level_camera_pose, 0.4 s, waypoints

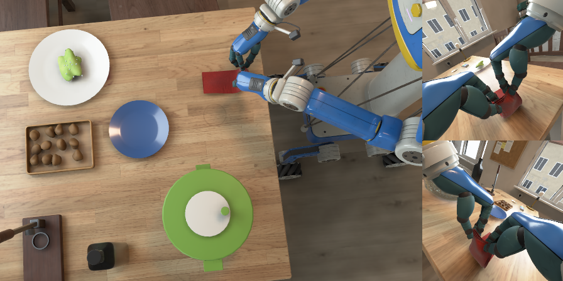R 94 1307 504, -1 94 -33, -91 -14 -38, 0, tips 16 39 125, 20 53 126, 5 52 126. L 99 1313 457, -7 95 31, 98 13 -17, 0, tips 15 -35 125, 22 -51 126, 2 -50 126. Base. Camera 2160, 0 98 21, 100 0 0
R523827376499594467409486462000t500500500i500500500m500500500 L525828364493595531598513483000t500500500i500500500m500500500 B500500500

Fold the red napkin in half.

R502835376534590472410522462000t500514496i500489496m499495497 L504835363526590535596478483000t501483494i498512495m502506497
